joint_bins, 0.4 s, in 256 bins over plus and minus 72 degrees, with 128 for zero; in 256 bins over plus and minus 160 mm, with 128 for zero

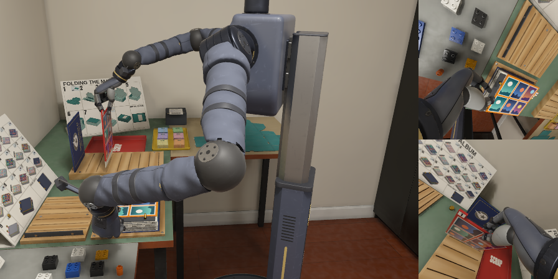R joints 86 29 -100 89 59 -49 49, 624 -52 250, 1 1 -100, 91 42 2, 0, tips 15 39 126, 24 52 126, 7 52 126, -10 43 56, -21 41 51. L joints -31 56 6 100 92 -59 78, 336 342 89, 12 -94 -33, -18 -35 92, 1, tips 16 -35 124, 16 -58 125, 7 -44 70, -10 -40 61, -21 -39 56. Torso joints 810. Base. Camera -174 1056 631, 30 -89 -35, -94 -33 2

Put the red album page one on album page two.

131 107 128 131 119 110 157 0 128 128 128 128 128 128 127 127 128 128 128 128 128 128 128 145 131 123 121 130 120 81 3 128 128 128 128 128 128 128 128 130 128 129 130 128 128 130 125 128 128 128
